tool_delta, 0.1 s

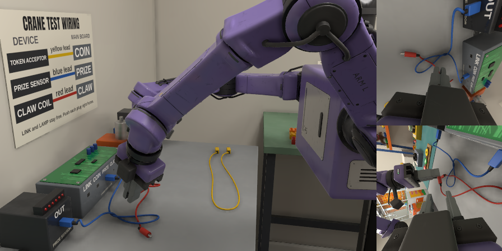R -104 309 809, 10 52 -85, -33 82 46, 32. L -123 358 699, -26 89 37, -72 -44 54, 4. Base. Camera 433, 0 28 96, 100 0 0

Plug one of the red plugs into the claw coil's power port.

R500501539 L490511496486497530496 B500500500
